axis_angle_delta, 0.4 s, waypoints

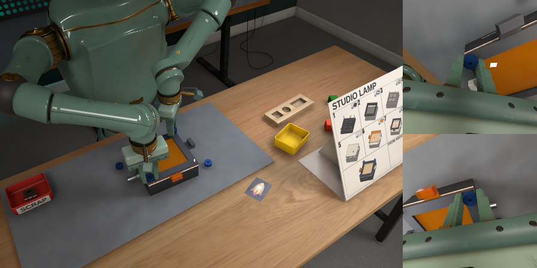R 540 -187 86, 0 0 -100, -24 -97 0, 24. L 422 -23 87, -1 0 -100, 65 -76 0, 23. Base. Camera 1107 -466 828, -56 46 -69, 64 77 -1

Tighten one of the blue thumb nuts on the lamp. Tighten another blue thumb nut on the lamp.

right position: 0.0 0.1 -0.1; rotation: 0.00 0.00 -1.00 55.5; gripper: 0.0
left position: 0.1 0.0 -0.1; rotation: -0.01 0.00 -1.00 55.9; gripper: 0.0
